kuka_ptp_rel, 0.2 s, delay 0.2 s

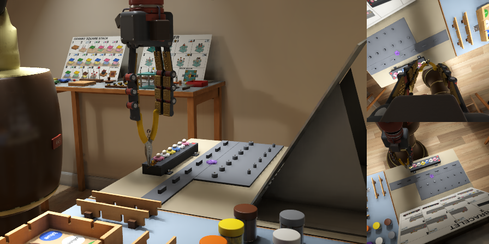R joints 29 12 36 94 0 38 13, 496 -254 144, -1 0 -100, -66 -75 0, 58. Torso joints 255. Camera 636 -1063 287, -9 97 -21, 100 9 -2

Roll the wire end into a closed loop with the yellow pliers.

PTP_REL {A1 0.06, A2 -0.07, A3 0.02, A4 0.11, A5 0.13, A6 0.04, A7 9.22}
GRIP(57.9)
